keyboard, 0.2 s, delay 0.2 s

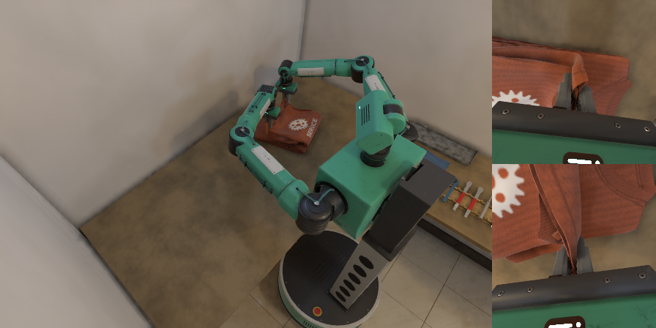R 191 1119 1339, 7 100 -3, -88 8 46, 8. L 86 1118 1146, 6 100 -4, -87 7 48, 8. Base. Camera 1242, -3 78 62, 100 3 0

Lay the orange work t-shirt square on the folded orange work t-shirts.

R> a10 f9 w4 x3 L> a11 f9 w5 k1 l1 x1
